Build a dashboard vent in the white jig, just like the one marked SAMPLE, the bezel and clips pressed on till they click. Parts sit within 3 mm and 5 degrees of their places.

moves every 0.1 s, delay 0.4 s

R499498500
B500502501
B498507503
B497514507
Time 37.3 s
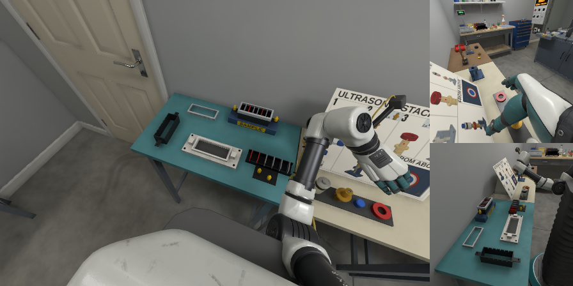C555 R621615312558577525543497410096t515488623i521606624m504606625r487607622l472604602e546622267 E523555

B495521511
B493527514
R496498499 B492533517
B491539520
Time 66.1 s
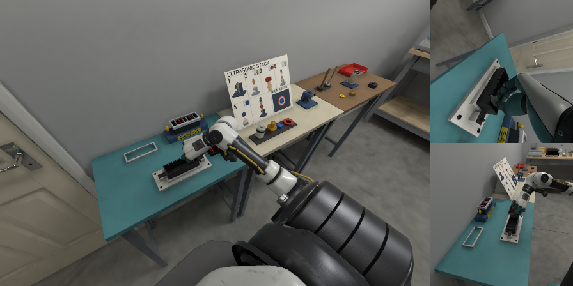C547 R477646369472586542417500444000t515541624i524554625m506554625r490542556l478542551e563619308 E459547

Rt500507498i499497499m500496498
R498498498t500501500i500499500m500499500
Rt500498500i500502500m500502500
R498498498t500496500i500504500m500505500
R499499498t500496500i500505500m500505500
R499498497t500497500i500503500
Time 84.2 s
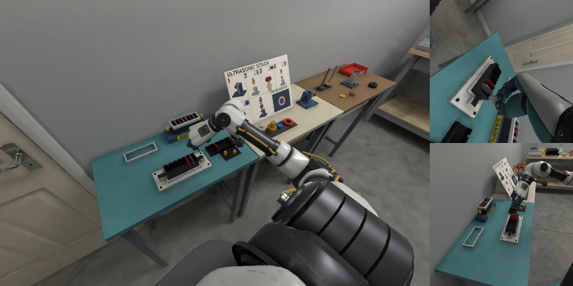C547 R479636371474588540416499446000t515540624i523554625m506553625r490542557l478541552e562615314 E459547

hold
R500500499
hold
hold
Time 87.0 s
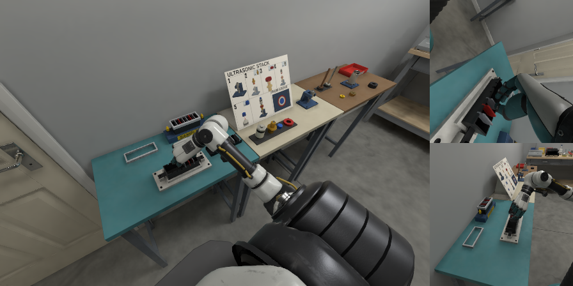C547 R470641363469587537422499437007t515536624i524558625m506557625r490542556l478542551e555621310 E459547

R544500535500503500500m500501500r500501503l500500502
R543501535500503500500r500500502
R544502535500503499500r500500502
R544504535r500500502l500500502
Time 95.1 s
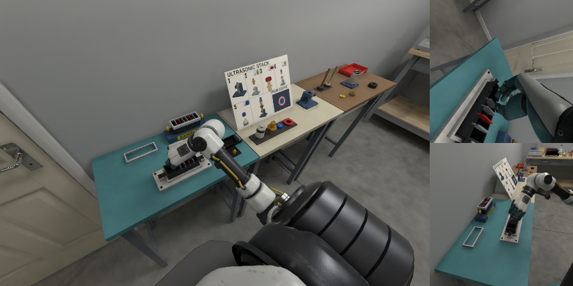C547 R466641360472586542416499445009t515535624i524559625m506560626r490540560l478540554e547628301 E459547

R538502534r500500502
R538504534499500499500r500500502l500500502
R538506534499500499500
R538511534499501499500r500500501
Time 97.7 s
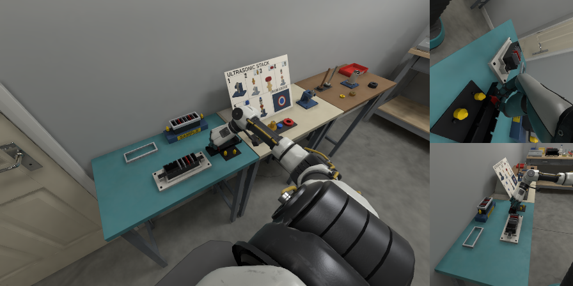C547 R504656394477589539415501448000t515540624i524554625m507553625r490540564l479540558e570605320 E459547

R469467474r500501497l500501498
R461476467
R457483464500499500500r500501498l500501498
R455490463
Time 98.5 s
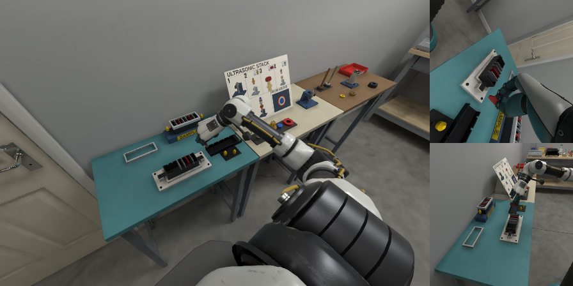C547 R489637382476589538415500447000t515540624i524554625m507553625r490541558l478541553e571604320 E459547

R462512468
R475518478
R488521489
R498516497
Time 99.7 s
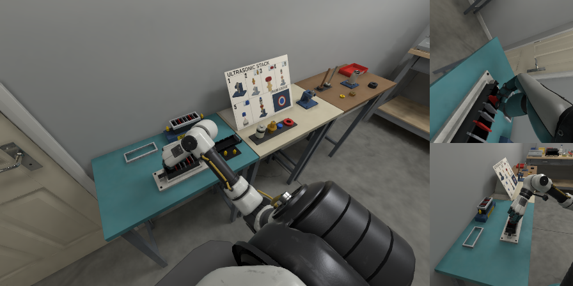C547 R461644359475589539416500445000t515540624i523554625m507553625r490542556l478542551e537630299 E459547

R499504499
R499503499t503514495m498492496r500501500
R499502499
hold
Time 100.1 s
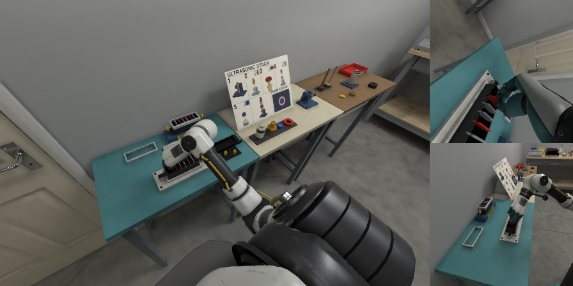C547 R461644359475588540417502445000t515540624i523554625m507553625r490542556l478542551e536630299 E459547

hold
hold
Rt501507498i499497499m500496498
R499499498t500501500i500499500m501500500
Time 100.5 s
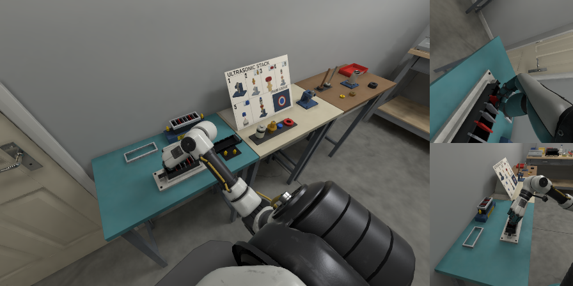C547 R461646359475588540417502445000t515540624i523554625m506553625r490543556l478542551e536631298 E459547

R498499498t500498500i500502500m500502500
R498498498t500496500i500504500m500504500
R499498497i500505500m499504500
R500497497t500497500
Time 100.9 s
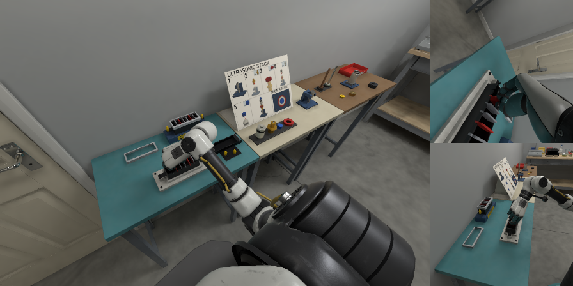C547 R461646359475588540417502445000t515540624i523554625m506553625r490543556l478542551e536631298 E459547

R501497496m500502500r500499502l500499501
R502494496r500500504l500500503
R503487497m501501500r500499503l500499504
R505480502r500498506l501497504
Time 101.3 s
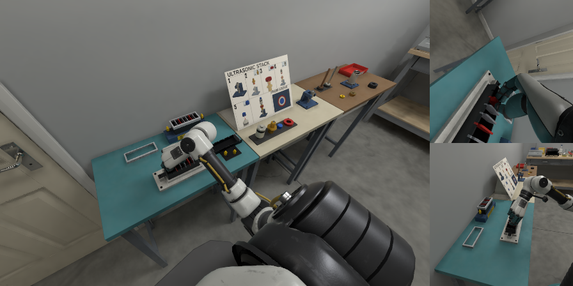C547 R461646358475588540417502445007t515536625i523558625m505557625r490543556l478542551e536631298 E459547

R518481513r500498505l501498505
R533489525r500500504
R544496533r500500502
R547499535500501501500r500500502l500500501
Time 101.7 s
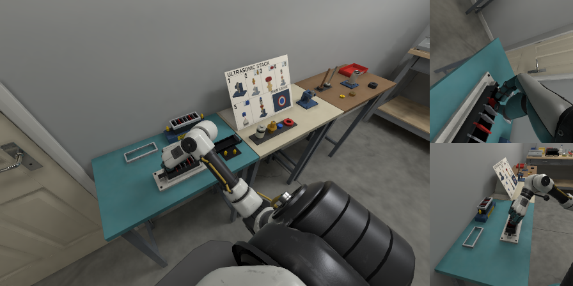C547 R462643358475588540417502445009t515535625i524559625m506559625r490542559l478541554e537631298 E459547

R547500535500501501500
R546500534
R546501534500501500500
R546501535l501500501
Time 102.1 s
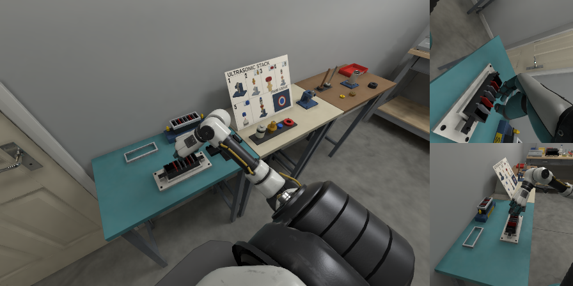C547 R477640369475588540417502445009t515535625i524559625m506559625r490541565l478539559e561617312 E459547

R546503535500501500500
R546503535
R546504535
R546505535500501500500
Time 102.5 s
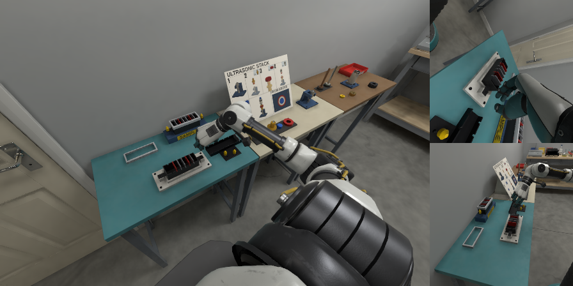C547 R495640383476588540416501446009t515535625i524559625m506559625r490541566l478539559e578598320 E459547

R545507534
R543510533500501500500
R535516526
R524521517
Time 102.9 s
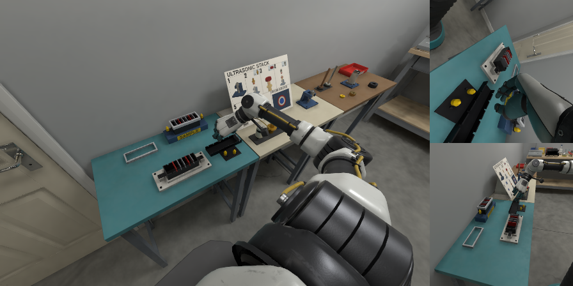C547 R511642396475588540415501447009t515535625i524559625m506559625r490541566l479539560e581590323 E459547

R511516507
hold
hold
hold
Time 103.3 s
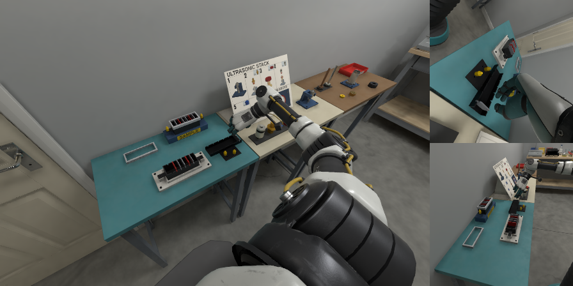C547 R528649409475588540415500447009t515535625i524559625m506559625r490541566l479539560e573593327 E459547

hold
R500498499
R500500499
R500506499
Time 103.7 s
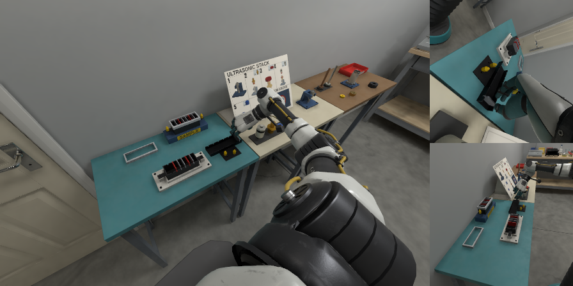C547 R529651409475588540415500447009t515535625i524559625m506559625r490541566l479539560e571594328 E459547

R500512498500501500500t500506500i500495500m500495500
R500513498
R500510498i500494500m500495500
R499504498500500500500t500504500i500495500m500497500
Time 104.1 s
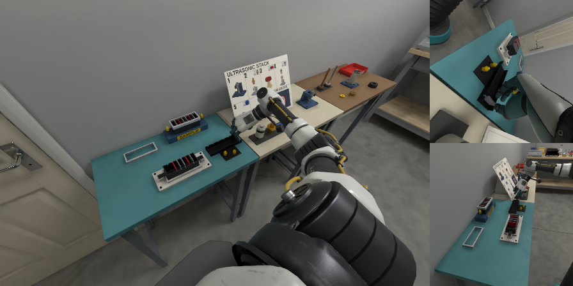C547 R529652410476588540415501448009t515535625i524559625m506559625r490541566l479539560e571594328 E459547

Rt501506498i499497499m500498499l500500499
R500499499t502512495i499496497m500495497r500500497l500500497
R500498499t502515494i498494497m499494496
R500491499r500500497
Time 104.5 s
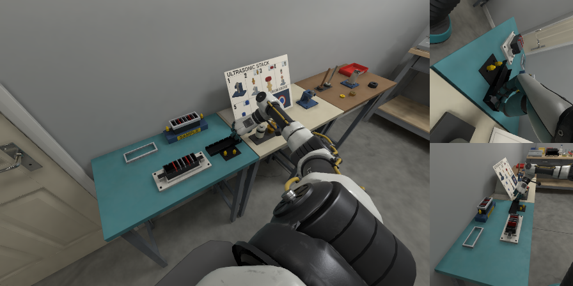C547 R529656409476588540414500448001t514539625i524555626m506555626r490541566l479539560e569596328 E459547

R499481498i498492497m499493496r500500497l501501497
R496468496m500493497
R491460492r500500497
R480459484r500501497l500500498
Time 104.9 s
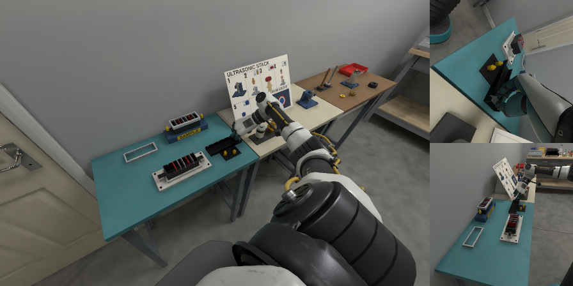C547 R529656409476588540414500448000t514541624i523554625m506554625r490541563l479539557e569596328 E459547

R469464475
R459473469500499500500i499493498r500501497l500500498
R455480466
R453487465500499501500
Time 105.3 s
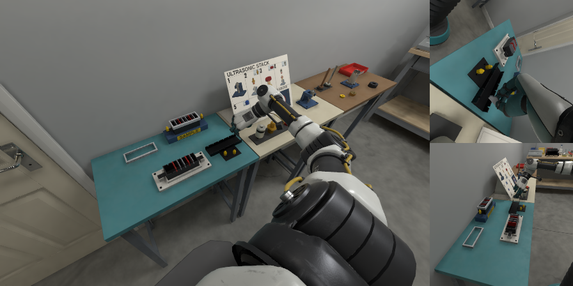C547 R527644408476588540414501448000t514541624i523554625m506554625r490541560l479540555e574591327 E459547

R453490465r500501499l500501499
R452493465
R452495465500499501500
R452496465
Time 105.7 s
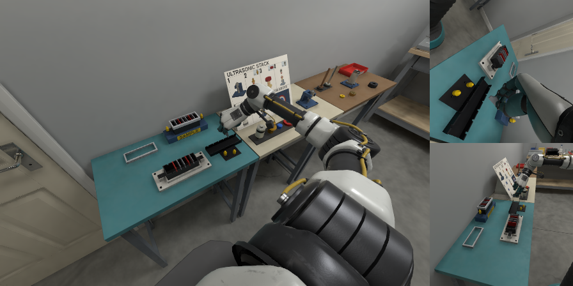C547 R509635395476588540415501448000t514541624i524553626m506554625r490542557l479540552e583584324 E459547

R452497465
R452499465
R452501465
R452503464500499500500
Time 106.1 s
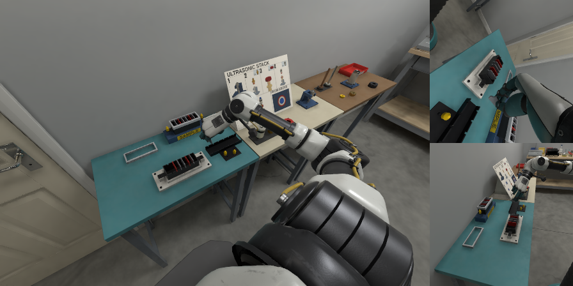C547 R493633383475588540415500447000t514541624i524553626m506554625r490542557l478541552e580592322 E459547

R453505465
R455510467
R460516470
R474522480
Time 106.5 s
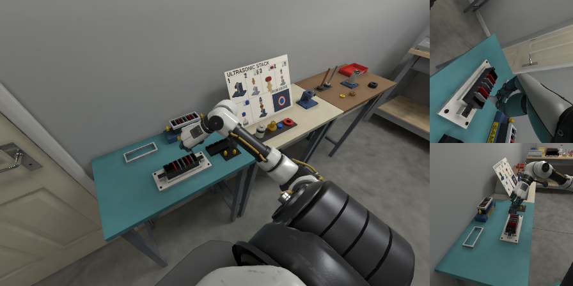C547 R473633368474588540416500446000t514541624i524553626m506554625r490542557l478541552e557618313 E459547

R488524490
R498516497
R501507499
hold
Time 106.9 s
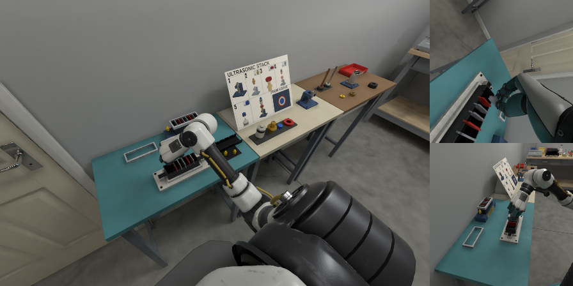C547 R459638357474588540416500446000t514541624i524553626m506554625r490542557l478541552e536629301 E459547

hold
hold
R498498498
R497499499500499501500t503514495i498493497r499501499l500501499
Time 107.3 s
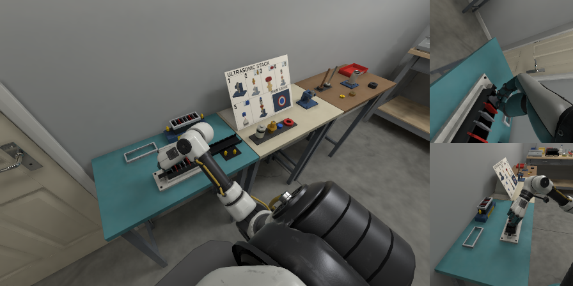C547 R458644356474588540416500446000t514541624i524553626m506554625r490542557l478541552e532632295 E459547

R497501499
R499503499
R499504499
R499503499
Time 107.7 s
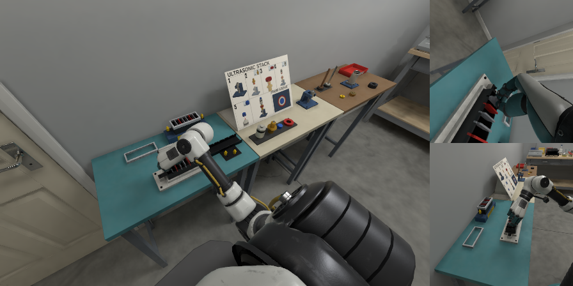C547 R457644356474588540416500446000t515541624i524553626m506554625r490543556l478541551e532632295 E459547

R499502499
hold
hold
hold
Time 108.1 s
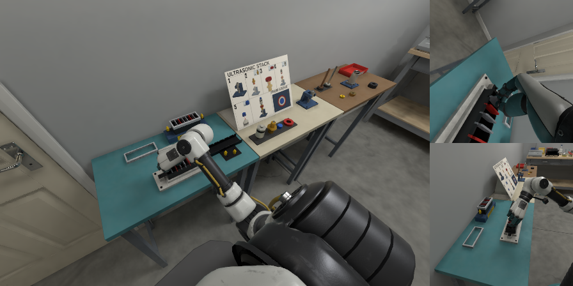C547 R457646356473588539416499445000t515541624i524553625m506554625r490543556l478542551e532632295 E459547

Rt501507498i499497499m500496499
R499499498t501500500i500499500m500499500
Rt500498500i500502500m500502500
Rt500496500i500504500m500505500
R499499499i500505500
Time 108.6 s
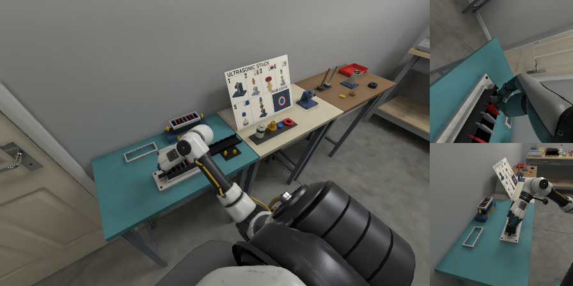C547 R457646356473588539416499445000t515540624i523553625m507554625r490543556l478542551e532632295 E459547

Rm500503500
hold
Ri500502500r500499501l500500501
R499498499
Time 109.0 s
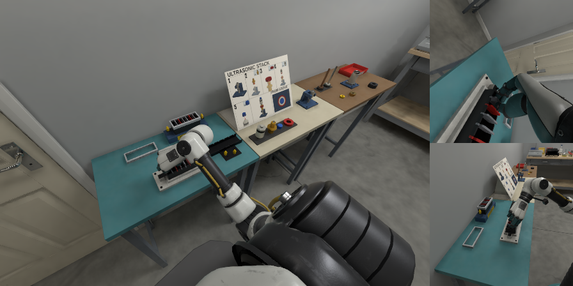C547 R457647356473588539416499445006t514536624i523557626m507558626r490543556l478542551e532632294 E459547

R498498499i500502500r500500501
R498498498
R499498497i500503501
R500498496
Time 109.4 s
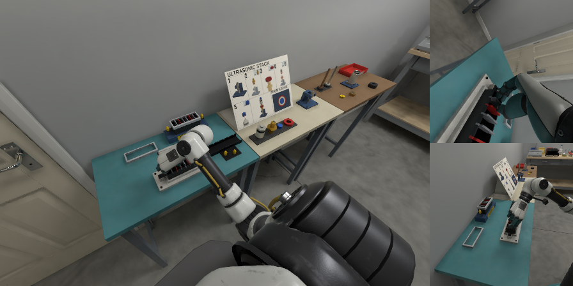C547 R457647356473588539416499445007t514536624i523558625m507559625r490543556l478542551e532632294 E459547

R501497495i501503501
R501491496499501500500i501503501
R500482498498502500500
R495479503496505500500i500501500l501499500
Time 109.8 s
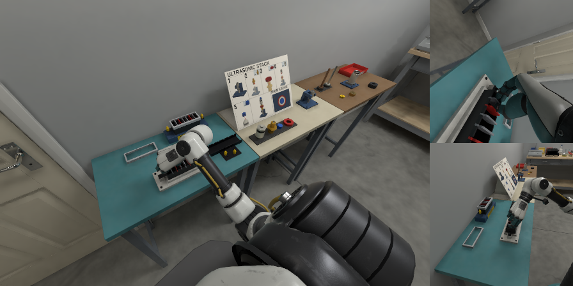C547 R457646356473588539416499445008t514535624i523558625m507559625r490543557l478542552e531632294 E459547

R489485508493510501500i500499500r500498504l501498502
R484492512489514502500t500488500i500509500m500511500r500499504l500499502
R481496514488516503500t500476500i500520500m500523500r500500504l501498505
R481497515488516503500t501470500i500528500m500529500r500500504l500500504
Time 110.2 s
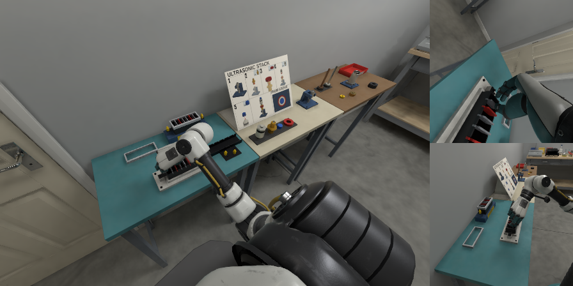C547 R457641355474589538415498448009t514535624i524561626m507559625r490543557l478542552e531632296 E459547

R482499514488516502500r500500503l501500502
R482498514489517502500l500500502
R482499514489517502500r500500502
R482499513489516503500l500500502
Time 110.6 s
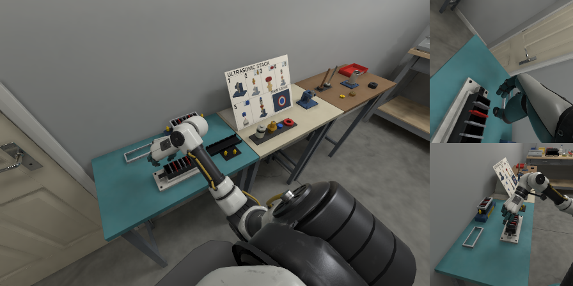C547 R450640360478593528406488467049t515515625i524579626m507579626r490542562l478539556e523630299 E459547

R483500514488516503500
R482499514488516503500r500499501l501500501
R482500514489516503500
R483500514489516502500
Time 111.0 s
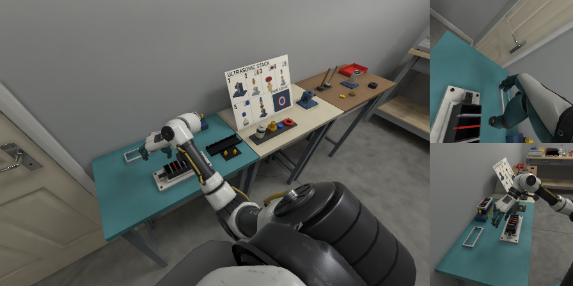C547 R443640366481597517402482491071t515504624i524589626m507590625r490541565l478540558e516627301 E459547

R483500514489517502500
R483500514488517502500
R483501513488516503500
R483501514489516503500
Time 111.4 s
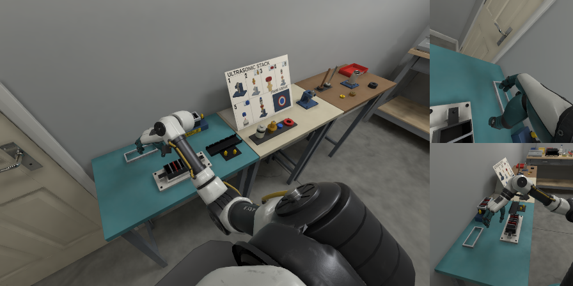C547 R437641371480598507403479513071t515504624i524590626m507590625r490541566l479540559e511625304 E459547

R483502513489516503500
R483502513489516502500
R484502513489516502500
R484503514489517502500
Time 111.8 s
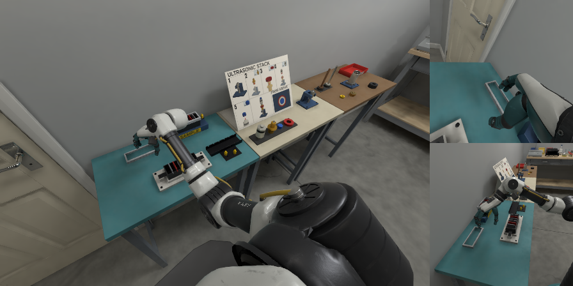C547 R430642377476597494411481540071t515504624i524590626m507590625r490541566l479540559e504620307 E459547

R484504513488517503500
R484505513488517503500
R485507512488516503500
R487511510489515502500
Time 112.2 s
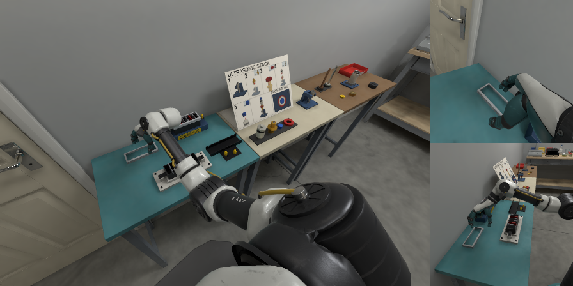C547 R423643382471594484422487562071t515504624i524590626m507590625r490541566l479540559e498616310 E459547

R491516507491514502500
R495514503494510501500
R499507500497505500500
R500500499499502500500
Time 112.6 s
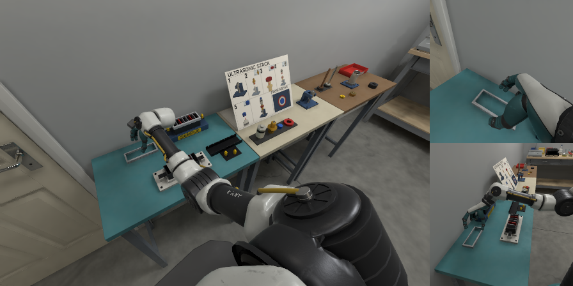C547 R417646387464590476436495577071t515504624i524590626m507590625r490541566l479540559e494611312 E459547

hold
hold
hold
hold
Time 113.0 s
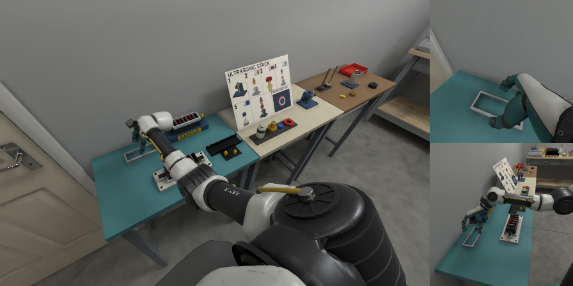C547 R415651389460588473446501584071t515504624i524590626m507590625r490541566l479540559e492609313 E459547

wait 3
Rt500499500i500501500
Rt500496500i498505500m499487497
Rt500491500i495511499m498465481
Rt500487499i494514498m499458462
Rt500488499i494511498m501469458
Ri496506499
hold
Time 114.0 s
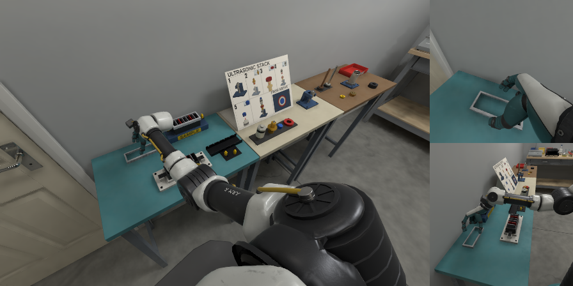C547 R415651388460588473446501584071t515501625i523593626m506582624r490541566l479540559e492609313 E459547

Rm500499494
Rm500500495
hold
hold
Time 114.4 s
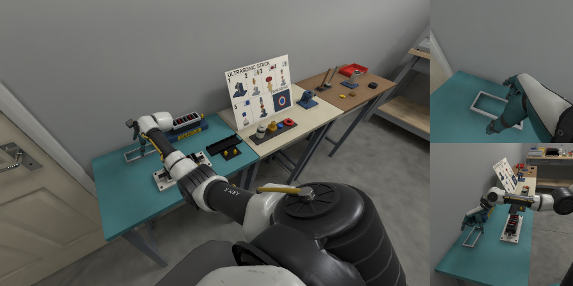C547 R415651388460588473446501584071t515488623i516606624m506544580r490541566l479540559e492609313 E459547

hold
hold
hold
hold
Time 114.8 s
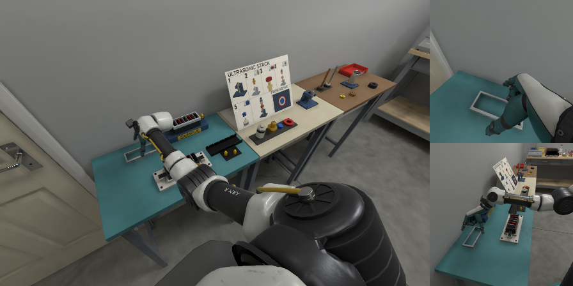C547 R415651389460588473446501584071t515488623i516604624m506544574r490541566l479540559e492609313 E459547

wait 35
R502501498501500500500t499511502i499492501
R502505498i499488501
R502511498i500488500
R501514498t500505500i500494499
R500516498t500504500
R500516499t500509500i500494500
R500511499t500511500i500488500
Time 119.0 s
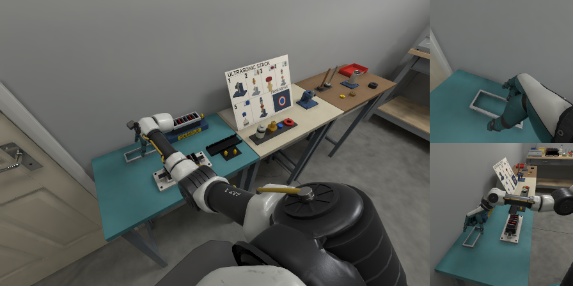C547 R416653388460588474446500584056t515497625i515594627m506544574r490541566l479540559e492609313 E459547

R500506498t500511500i500488500
R500501498t500510500i500495500
R500500498t500499500
Rt501512499i501486498m500500498r500500499l500500499
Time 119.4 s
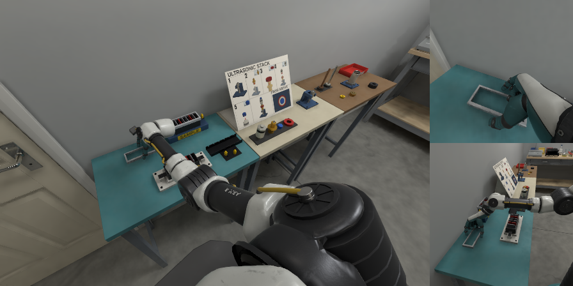C547 R416660388460588474446500584043t515506625i515585625m506544574r490541566l479540559e492609313 E459547

Rt502525496i503472494m500500497r500500497l500500497
Rt502535492i504464490m500500497
R500497498i504466491m500500497r500500497
R500491498t502537491i504464489m500500497r500500497l501501498
R501482498m500500497l501501498
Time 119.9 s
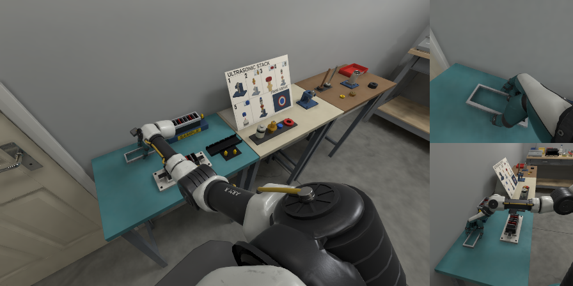C547 R416661388460588474446500584036t515510625i515580625m506544573r490541565l479540559e492609314 E459547

R506471496m500500497r500500497l501501498
R514464492t503536491i506464490m500500497r500501497l500500498
R526464486t502533493i506467492m500500497l500500498
R537468481500500500500t502530494i505469493m500500497r500501497l500500498
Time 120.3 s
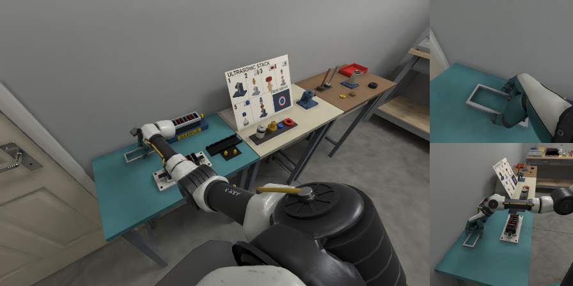C547 R416659388460588474446500584034t515512624i514579625m506544570r490540561l479540555e492610313 E459547

R545475478t502529494i502470492m500500497l500501498
R547481476500500500500i501470492m500501498r500501498
R549486475m500501498
R549489475
